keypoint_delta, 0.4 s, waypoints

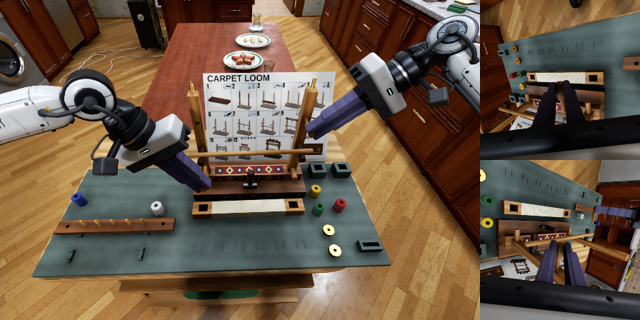R 167 333 381, -71 71 -5, -71 -71 -2, 14. L -85 402 284, 49 87 2, -87 49 -3, 15. Base. Head 0 49. Camera 613, 0 75 66, 100 0 0

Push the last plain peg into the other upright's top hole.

R500501500495494500505505500 L460458552556469502535466501 B500500500
